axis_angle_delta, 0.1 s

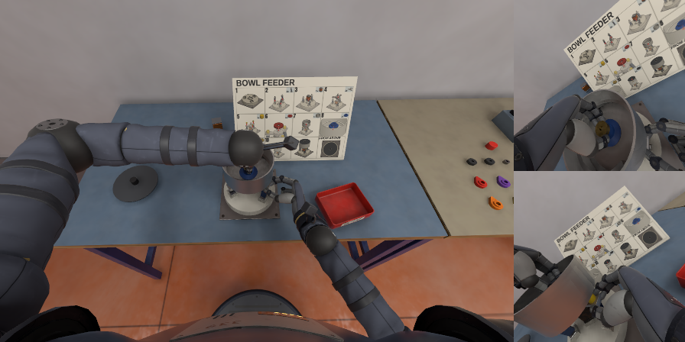R 468 -40 106, 46 83 -31, 88 -48 0, 15, tips 15 31 124, 23 60 125, 6 61 125, -10 43 56, -22 42 50. L 502 26 167, 0 -1 -100, -98 -19 0, 21, tips 15 -29 124, 23 -65 125, 6 -64 125, -10 -42 56, -22 -42 51. Base. Head 0 55. Camera 122 0 680, 57 0 -82, 0 -100 0

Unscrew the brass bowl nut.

right position: 0.0 0.1 -0.1; rotation: -0.43 0.85 0.31 0.2; gripper: 0.0; thumb: 0.1 1.2 -0.3; index: -0.1 -0.4 -0.2; middle: 0.0 -0.8 -0.4; ring: 0.0 0.0 0.0; little: 0.0 0.0 0.0
left position: 0.1 0.0 0.0; rotation: 0.08 0.00 1.00 6.5; gripper: 0.6; thumb: 0.3 -2.1 -0.7; index: -0.1 1.1 -0.3; middle: 0.0 1.0 -0.4; ring: 0.0 0.0 0.0; little: 0.0 0.0 0.0
base: 0.0 0.0 0.0
